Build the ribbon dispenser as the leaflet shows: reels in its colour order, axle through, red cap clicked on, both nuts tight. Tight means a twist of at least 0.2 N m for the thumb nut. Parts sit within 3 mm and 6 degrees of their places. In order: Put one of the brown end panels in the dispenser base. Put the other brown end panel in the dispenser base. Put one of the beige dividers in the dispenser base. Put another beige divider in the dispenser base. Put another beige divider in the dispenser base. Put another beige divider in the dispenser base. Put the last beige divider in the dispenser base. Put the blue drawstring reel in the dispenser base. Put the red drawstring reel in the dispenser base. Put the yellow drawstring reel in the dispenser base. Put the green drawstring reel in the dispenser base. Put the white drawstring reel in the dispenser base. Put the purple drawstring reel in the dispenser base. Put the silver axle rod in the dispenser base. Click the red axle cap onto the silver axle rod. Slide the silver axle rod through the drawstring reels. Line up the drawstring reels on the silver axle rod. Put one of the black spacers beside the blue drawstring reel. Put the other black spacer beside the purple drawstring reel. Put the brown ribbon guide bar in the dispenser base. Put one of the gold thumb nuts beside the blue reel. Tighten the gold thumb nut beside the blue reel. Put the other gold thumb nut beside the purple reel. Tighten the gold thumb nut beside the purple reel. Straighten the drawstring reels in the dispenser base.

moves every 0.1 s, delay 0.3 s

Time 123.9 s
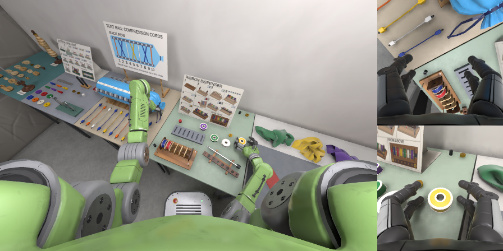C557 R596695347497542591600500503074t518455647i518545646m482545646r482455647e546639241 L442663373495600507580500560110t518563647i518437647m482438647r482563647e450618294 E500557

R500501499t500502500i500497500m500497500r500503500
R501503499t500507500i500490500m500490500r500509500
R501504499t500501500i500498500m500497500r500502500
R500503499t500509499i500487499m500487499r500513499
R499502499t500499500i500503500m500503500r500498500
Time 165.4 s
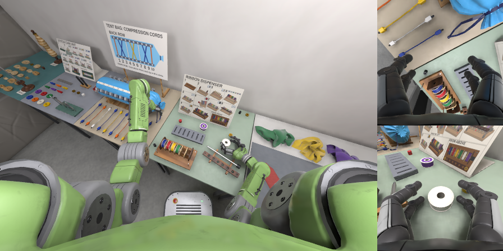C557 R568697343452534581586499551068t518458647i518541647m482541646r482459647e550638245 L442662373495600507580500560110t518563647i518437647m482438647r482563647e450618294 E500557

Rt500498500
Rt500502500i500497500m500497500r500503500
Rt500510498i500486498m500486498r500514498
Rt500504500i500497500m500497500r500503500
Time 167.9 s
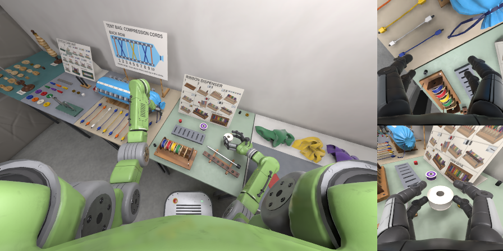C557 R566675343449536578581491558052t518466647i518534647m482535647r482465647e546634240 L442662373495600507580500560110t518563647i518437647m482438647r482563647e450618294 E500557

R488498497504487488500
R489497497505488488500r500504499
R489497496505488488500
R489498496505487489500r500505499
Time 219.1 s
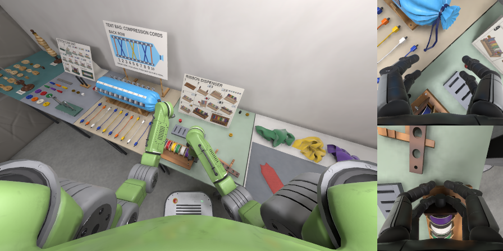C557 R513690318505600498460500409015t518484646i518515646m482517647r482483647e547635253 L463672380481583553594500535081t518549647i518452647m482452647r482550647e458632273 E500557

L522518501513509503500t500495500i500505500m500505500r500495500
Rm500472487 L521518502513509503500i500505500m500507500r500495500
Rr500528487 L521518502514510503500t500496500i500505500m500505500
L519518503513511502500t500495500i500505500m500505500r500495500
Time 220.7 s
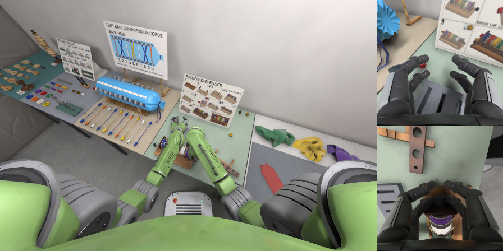C557 R513690318505600498460500409015t518484646i518515646m482517647r482483647e547635253 L486689386502547588600500497046t518531646i518469646m482470647r482531647e458642261 E500557

L482500503
Rm500469485 L480499504t500502500i500498500m500498500r500502500
Rr500530485 L479499504
L482500503
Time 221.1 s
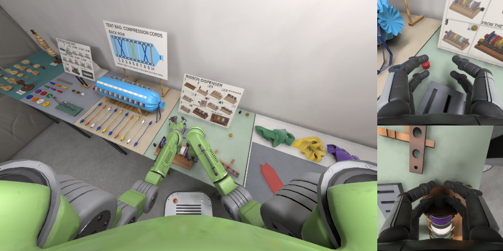C557 R513690318505600498460500409015t518484646i518515646m482517647r482483647e547635253 L481690387502547588600500497047t518531646i518469646m482468647r482531647e457641260 E500557

L487501502
Rm500469484 L492500501
hold
Rm500468484
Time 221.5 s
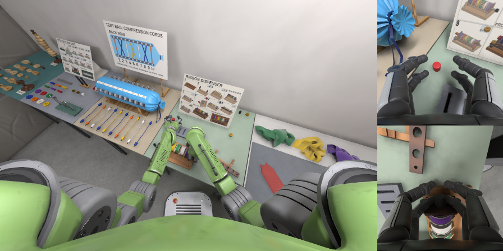C557 R513690318505600498460500409015t518484646i518515646m482517647r482483647e548635253 L475690388502547588600500497050t518533646i518467646m482467647r482533647e456641261 E500557

hold
hold
Rr500531484
hold
L501499500
Rm500467483
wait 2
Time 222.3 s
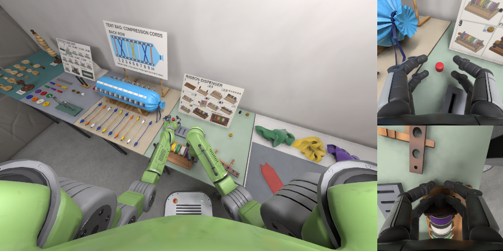C557 R513690318505600498460500409015t518484646i518515646m482517647r482483647e547635253 L473690389502547588600500498050t518533646i518467646m482467647r482533647e456641261 E500557

L500501501
L500503504m500501500r500499500
Rr500532484 L500505507t500496499i500506499m500506499r500494499
L499506508t500498500i500502500m500502500r500497500
L499507508t500496500i500506499m500506499r500494499
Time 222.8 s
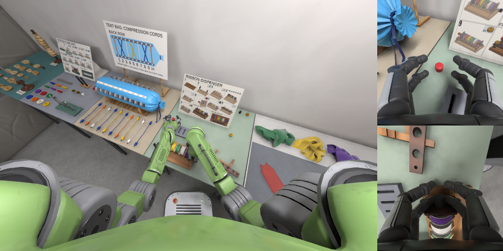C557 R513690318505600498460500409015t518484646i518515646m482517647r482483647e547635253 L473690389502547588600500498050t518533646i518467646m482467647r482533647e456641261 E500557

Rm500466482r500532483 L500507508t500491498i500513497m500513497r500487497
L500507508t500500501i500500501m500501500r500499500
L500506508t500495499i500507499m500507499r500492499
L500505506t500502501i500495502m500495502r500505502
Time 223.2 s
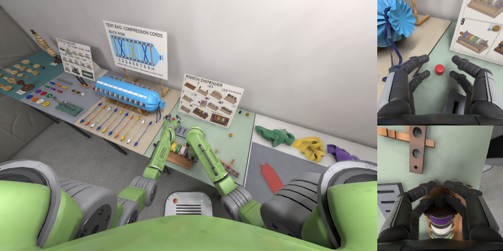C557 R513690318505600498460500409015t518484646i518515646m482517647r482483647e547635253 L473693393502547588600500497042t518529646i518472646m482472646r482528646e457640267 E500557

L500502504
L500501501i500496501
R500500499r500533483
Rm500465482
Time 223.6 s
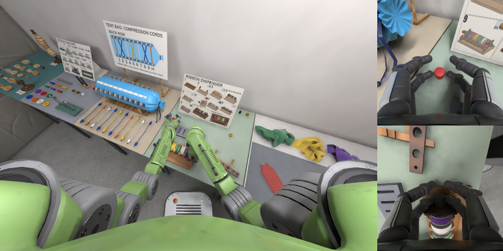C557 R513690318505600498460500409015t518484646i518515646m482517647r482483647e547635253 L473696397502547588600500498034t518526646i518476646m482476646r482523646e457640271 E500557

Lt500498500i500503500m500503500r500497500
Rm500465481 Li500505499m500505499r500495499
Rr500533482 Lt500488497i500518495m500518495r500482495
Lt500498500i500502500m500502500r500499500
Lt500493498i500509497m500509497r500490497
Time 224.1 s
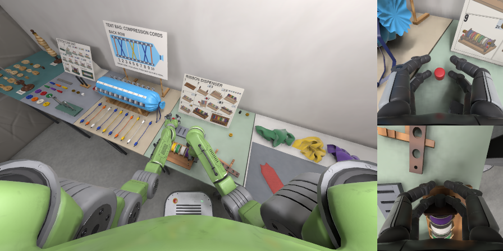C557 R513690318505600498460500409015t518484646i518515646m482517647r482483647e547635253 L473696397502547588600500498036t518526646i518474647m482474647r482525647e457640271 E500557

Rr500534482 Lt500488496i500516494m500520493r500480492
Lt500479491i500529485m500531484r500468484
Lt500484493i500523489m500529486r500471486
Lt500496498i500507497m500522490r500477490
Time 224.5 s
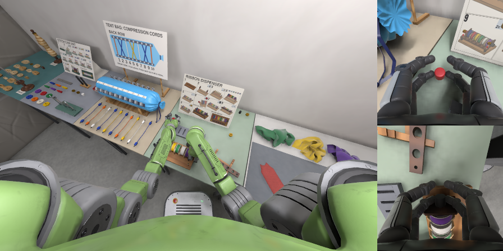C557 R513690318505600498460500409015t518484646i518515646m482517647r482483647e548635253 L473696397502547588600500498019t518519645i518484644m482482645r482518645e457640271 E500557

Lt500493497i500509496m500527487r500473487
Lt500492496i500511494m500529485r500472485
Rr500534481 Lt500491495i500512493m500530484r500471484
Lm500529485r500471485
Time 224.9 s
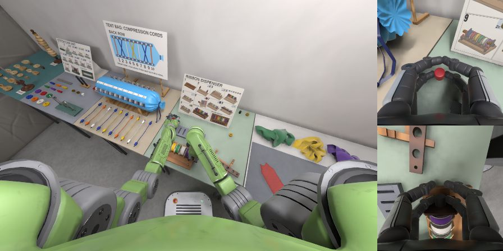C557 R513690318505600498460500409015t518484646i518515646m482517647r482483647e547635253 L473696397502547588600500498000t518509641i518498639m482483645r482516645e457640271 E500557

hold
hold
Rr500535481 Li500512493m500530484r500471485
hold
hold
Lt500491495
Li500513493
Rm500465480
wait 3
Rr500535480 Li500512493
hold
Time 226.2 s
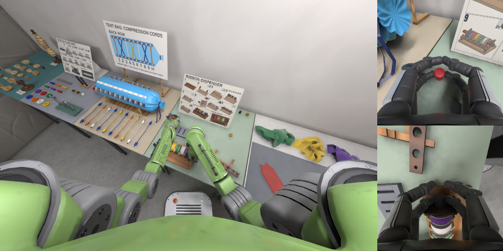C557 R513690318505600498460500409015t518484646i518515646m482517647r482483647e547635253 L473696397502547588600500498000t518509641i518498639m482483645r482515644e457640271 E500557

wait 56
Rm500464480
hold
hold
Rr500536480 L500496499
L500490498
L499483497500499500500
L498479495499498499500
L496480494495496499500
L494483492492493499500
L493484492490490499500
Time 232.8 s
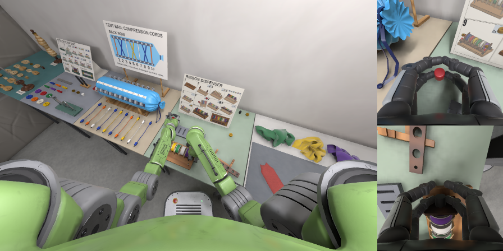C557 R513690318505600498460500409015t518484646i518515646m482517647r482483647e548635253 L473691396501548588600500499000t518509641i518498639m482483645r482515644e457640268 E500557

L492485491488489498500
L492485492487489498500
L492487491487488498500
L492487491487488498500
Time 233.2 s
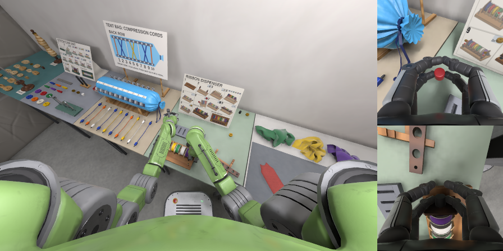C557 R513690318505600498460500409015t518484646i518515646m482517647r482483647e548635253 L470684393493558581600499510000t518509641i518498639m482483645r482515644e457638268 E500557

L491487490487488498500
L490489489487488496500
L490492488487489495500
L490495487488489494500
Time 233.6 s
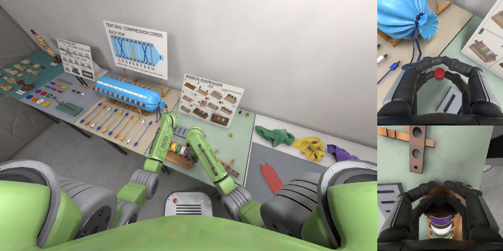C557 R513690318505600498460500409015t518484646i518515646m482517647r482483647e547635253 L467680389484571569597498524000t518509641i518498639m482483645r482515644e458635271 E500557

L489496487488490493500
L488497486487490493500
L488497485487489493500
L488497485488489493500
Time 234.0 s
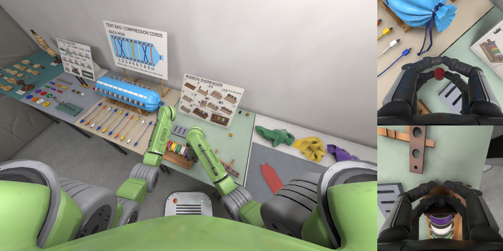C557 R513690318505600498460500409015t518484646i518515646m482517647r482483647e547635253 L462677383480584550591497542000t518509641i518498639m482483645r482515644e459630277 E500557

L489498485488489493500
L489497486488490493500
L488497486488490493500
L488498486488490492500
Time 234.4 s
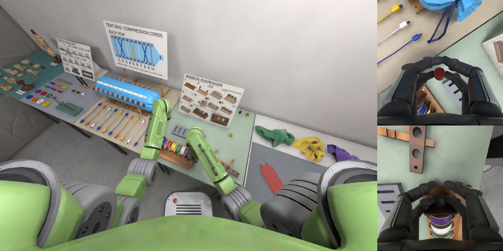C557 R513690318505600498460500409015t518484646i518515646m482517647r482483647e548635252 L457676377484594531583496556000t518509641i518498639m482483645r482515644e457627282 E500557

L489499485488490492500
L489501484489490491500
L489505484490490490500
L490507483491490489500
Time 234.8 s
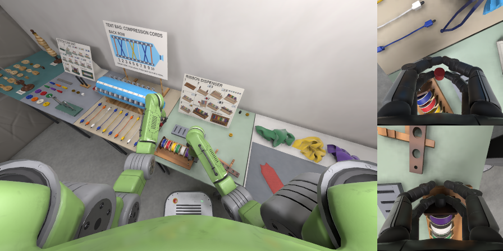C557 R513690318505600498460500409015t518484646i518515646m482517647r482483647e548635252 L453676371490598515575497566000t518509641i518498639m482483645r482515644e455624285 E500557

L490508483491490489500
L491508483492491489500
L491508483492491489500
L491510483492490488500
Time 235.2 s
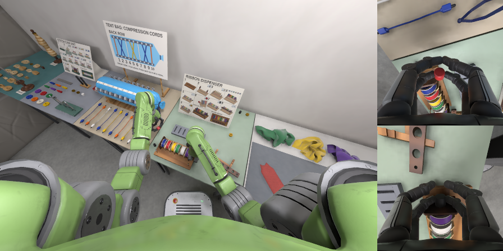C557 R513690318505600498460500409015t518484646i518515646m482517647r482483647e548635252 L448678363506600498562498578000t518509641i518498639m482483645r482515644e449622288 E500557

L492512483492491488500
L494515483492492488500
L497519484493492488500
L499519486494494490500
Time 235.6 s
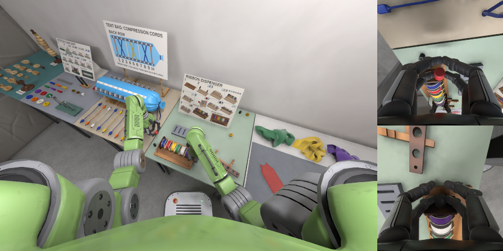C557 R513690318505600498460500409015t518484646i518515646m482517647r482483647e548635252 L445682356524596488550498587000t518509641i518498639m482483645r482515644e444623288 E500557

L500514490496496493500
L501508494498498496500
hold
hold
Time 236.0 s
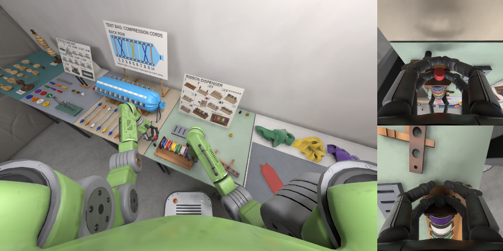C557 R513690318505600498460500409015t518484646i518515646m482517647r482483647e548635252 L444689350540590482542500591000t518509641i518498639m482483645r482515644e441624288 E500557

hold
hold
hold
hold
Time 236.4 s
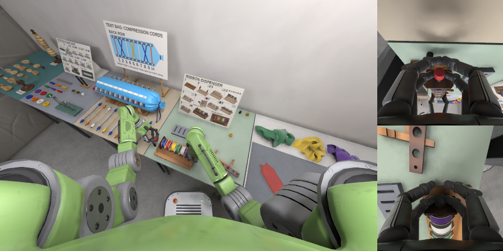C557 R513690318505600498460500409015t518484646i518515646m482517647r482483647e548635252 L444691349543588481540500592000t518509641i518498639m482483645r482515644e440625288 E500557

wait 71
L503500498
L505501498
L507501497
L507500496
L507500496
L507500496
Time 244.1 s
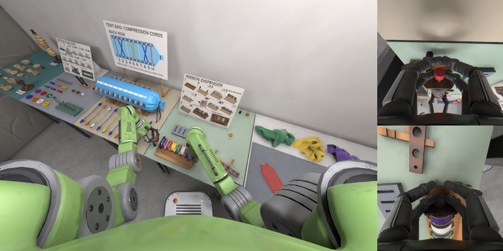C557 R513690318505600498460500409015t518484646i518515646m482517647r482483647e548635252 L445692349543588481540500592000t518509641i518498639m482483645r482515644e441625287 E500557

L505500497
L503500498
L502500498
hold
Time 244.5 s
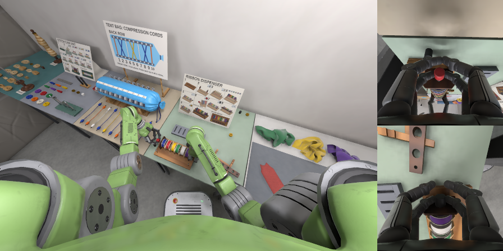C557 R513690318505600498460500409015t518484646i518515646m482517647r482483647e548635253 L448692347543588481540500592000t518509641i518498639m482483645r482515644e442626285 E500557

hold
hold
hold
hold
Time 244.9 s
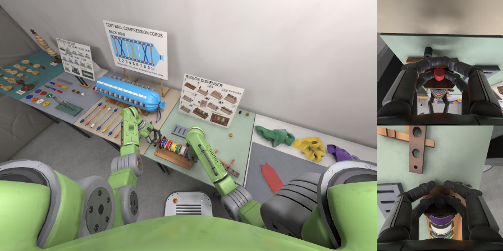C557 R513690318505600498460500409015t518484646i518515646m482517647r482483647e548635253 L449692347543588481540500592000t518509641i518498639m482483645r482515644e442626285 E500557

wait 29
L501499499
L502498499
Le501506498
L503499498
L503499498
L504499497
L504499498
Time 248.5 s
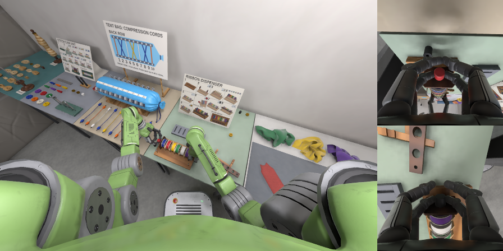C557 R513690318505600498460500409015t518484646i518515646m482517647r482483647e548635252 L449692347543588481540500592000t518509641i518498639m482483645r482515644e442627285 E500557

L504499498
L503499498
L503499498
L503499498
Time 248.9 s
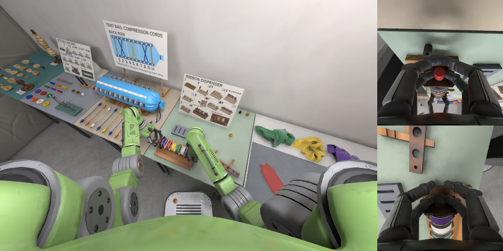C557 R513690318505600498460500409015t518484646i518515646m482517647r482483647e548635253 L451692346543588481540500592000t518509641i518498639m482483645r482515644e443628284 E500557

L503499498
L503500498
hold
hold
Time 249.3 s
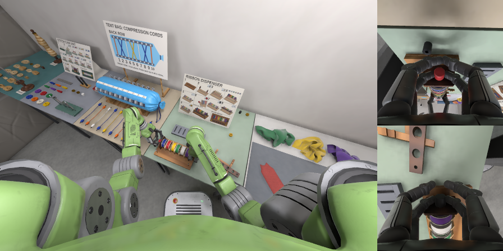C557 R513690318505600498460500409015t518484646i518515646m482517647r482483647e548635253 L452692346543588481540500592000t518509641i518498639m482483645r482515644e444628283 E500557

hold
hold
hold
hold
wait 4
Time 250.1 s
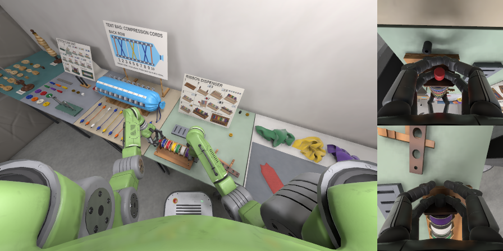C557 R514690318505600498460500409015t518484646i518515646m482517647r482483647e548635252 L452692346543588481540500592000t518509641i518498639m482483645r482515644e444628283 E500557

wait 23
R499500500 L502499498
R498500500 L503499498
R497499500
R497499501 L504500498m500530485
hold
R496499501 L504500498
hold
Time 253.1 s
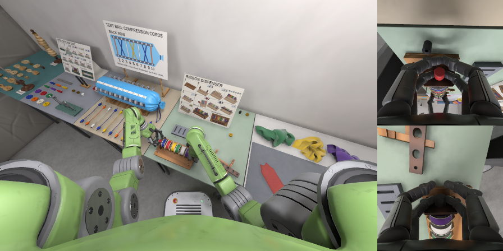C557 R513690318506600497460500409015t518484646i518515646m482517647r482483647e548635253 L452692346543588481540500592000t518509641i518498639m482483644r482515644e444628283 E500557

hold
hold
hold
hold
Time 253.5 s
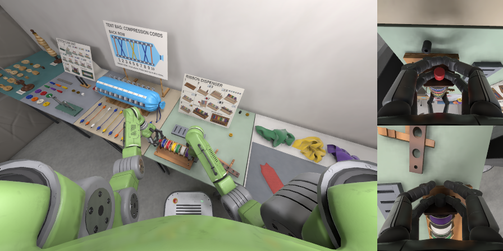C557 R513690318506600497460500409015t518484646i518515646m482517647r482484647e547635253 L452692346543588481540500592000t518509641i518498639m482483644r482515644e444628283 E500557

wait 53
R498499500
R499499500 L502501498
R500499500 L501501498
R500500499 L500500499
R501500499
L499499500
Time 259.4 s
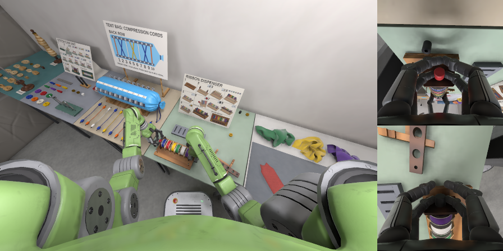C557 R514690318505600497460500409015t518484646i518515646m482517647r482484647e548635253 L452692346543588481540500592000t518509641i518498639m482483645r482515644e444628283 E500557

hold
R501500499
hold
hold
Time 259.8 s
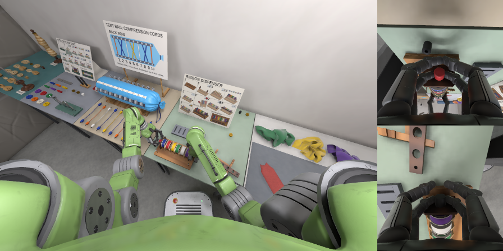C557 R513690318505600498459500409015t518484646i518515646m482517647r482484647e548635253 L452692346543588481540500592000t518509641i518498639m482483645r482515644e443628283 E500557

hold
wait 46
L500499499
L501500498
L502500498
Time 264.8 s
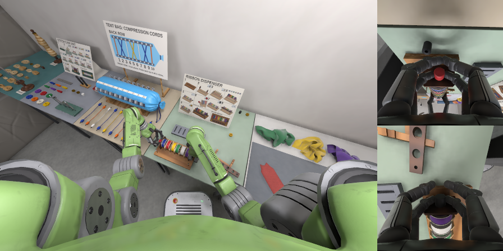C557 R514690318505600498460500409015t518484646i518515646m482517647r482484647e548635253 L452692346543588481540500592000t518509641i518498639m482483645r482515644e444628283 E500557

R500500499t500497500i500503500m500467481r500533481 L502499499t500491496i500511494m500529485r500472486
Rt500491500i500509500m500473483r500527483 Lt500497499i500504499m500521491r500481492
Rt500489500i500511500m500478485r500522485 Lt500509503i500488505m500504499r500498499
Rm500480487r500520487 Lt500517505i500476507m500492502r500510502
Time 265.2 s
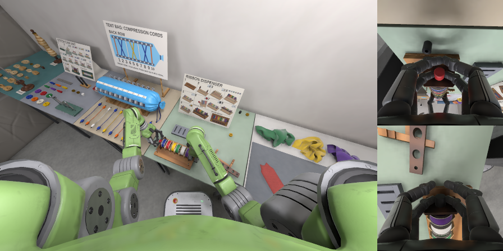C557 R514690318505600498460500409016t518484646i518516646m482517647r482483647e548635252 L452692346543588481540500592000t518509641i518498639m482483645r482515644e444628283 E500557

Rm500481489r500518489 Lt500517504i500476506m500490501r500513502
Rm500483491r500517491 Lm500489501r500513502
Rm500485493r500515493 Lt500504501i500493501m500494501r500506501
Rm500487494r500514494 Lm500498501
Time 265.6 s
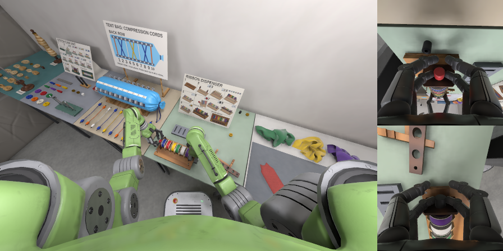C557 R514690318505600498459500409037t518473646i518526647m482517643r482483643e548635252 L452692345543588481540500592028t518523646i518480645m482478646r482522646e444628283 E500557

Rm500488495r500512495 Lm500501500r500499500
Rm500490496r500510496
Rm500491497r500509497
Rm500493498r500507498
Rm500495499r500505499
Rt500498500i500502500m500498500r500502500
Rt500495500i500506500m500504501r500496501
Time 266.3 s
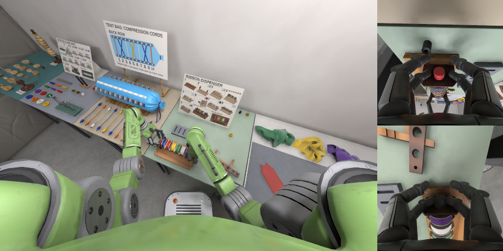C557 R514690318505600498460500409038t518473646i518527647m482518643r482482643e548635252 L452692345543588481540500592038t518527647i518473646m482473646r482527646e444628283 E500557

Rt500495500m500507502r500493502
Rm500509502r500491502
Rm500510502r500490502
Rm500508501r500492501
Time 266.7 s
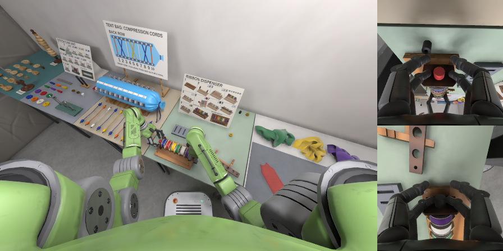C557 R513690318505600498460500409044t518470647i518530647m482520644r482480644e548635252 L452692345543588481540500592038t518527647i518473646m482473646r482527646e444628283 E500557

Rm500506501r500494501
hold
hold
R501497499 L499495499502500502500t500501500i500498500m500499500r500501500
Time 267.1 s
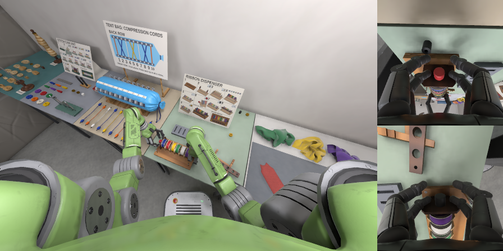C557 R513690318505600498460500409049t518468647i518532647m482530646r482470646e548635252 L452692345543588481540500592038t518527647i518473646m482473646r482527646e444628283 E500557

R502495499 L498489500503499505500t500503500i500497500m500497500r500503500
R503492498 L498485500504499509500i500496500m500496500
R503490498t500498500i500501500m500502500r500498500 L499483499504500511500i500498500m500498500
R503488498501500501500 L501482498505500513500t500504500i500496500m500496500r500504500
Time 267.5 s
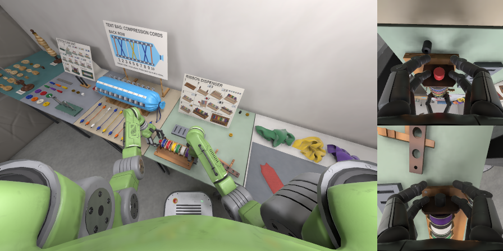C557 R514689318505600498460500409049t518468647i518532647m482532647r482468647e548634252 L452691346541589483540499592039t518528647i518473646m482473646r482528646e445628281 E500557

R501486498501499503500t500498500i500503500m500503500r500497500 L503481497505500514500t500502500i500498500m500498500r500503500
R500484499501499503500t500498500 L505482496505500514500t500505500i500494500m500495500r500505500
R498484500501500503500t500498500i500503500m500503500r500498500 L508484495505500513500t500502500i500497500m500498500r500502500
R494488503t500496500i500503500m500503500r500497500 L515489492505501510500t500506500i500494500m500494500r500506500
